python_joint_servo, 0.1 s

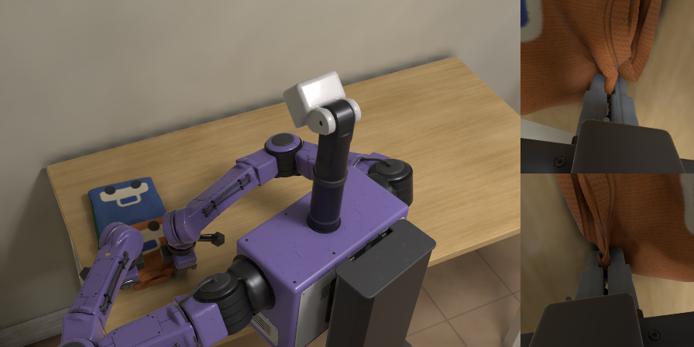R joints 77 -6 89 92 -73 -120 69, 367 136 16, 20 -7 -98, 91 -35 21, 8. L joints 63 79 105 131 -83 -87 -32, 419 261 16, 22 -9 -97, -91 35 -24, 8. Torso joints 669. Base. Camera -578 780 1466, 51 -49 -70, -67 -74 3
right.servo_j([1.336, -0.113, 1.558, 1.606, -1.280, -2.092, 1.210])
right.gripper.move(0.008)
left.servo_j([1.102, 1.376, 1.834, 2.295, -1.450, -1.520, -0.558])
left.gripper.move(0.008)
torso.move(0.669)
base.move(0.000, 0.000, 0.000)

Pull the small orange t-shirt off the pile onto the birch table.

right.servo_j([1.348, -0.122, 1.534, 1.608, -1.302, -2.102, 1.232])
right.gripper.move(0.006)
left.servo_j([1.096, 1.373, 1.832, 2.288, -1.477, -1.496, -0.566])
left.gripper.move(0.005)
